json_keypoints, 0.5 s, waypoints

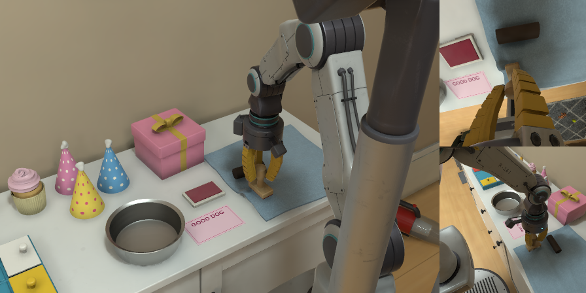R 426 -80 70, 0 0 -100, 0 -100 0, 28. Camera -308 535 810, 68 -46 -57, -56 -83 1
{"arm": {"points": [426.9, -80.3, 190.4, 426.5, -56.5, 70.4, 426.5, -104.0, 70.4]}}

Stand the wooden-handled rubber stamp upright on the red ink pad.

{"arm": {"points": [424.8, -76.9, 190.3, 424.5, -57.7, 70.3, 424.5, -96.2, 70.3]}}
